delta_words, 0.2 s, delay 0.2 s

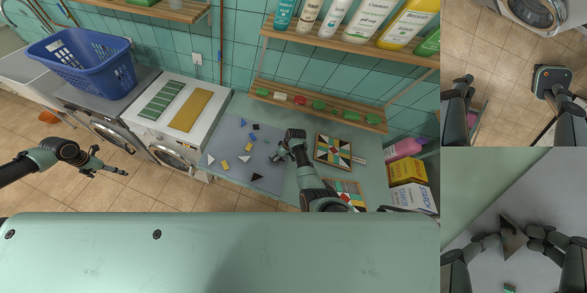R 345 793 376, 0 100 0, -86 0 -51, 38, tips 0 -28 130, 12 27 131, -12 27 130. L -510 644 227, 0 100 0, 100 0 0, 126, tips 0 75 145, 12 -74 147, -12 -74 147. Base. Camera 801, 0 87 50, 100 0 0

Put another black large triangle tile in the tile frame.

R down 2 close 12t500503500i500494500m500492500 L right 0 tipaway 0 B500500500
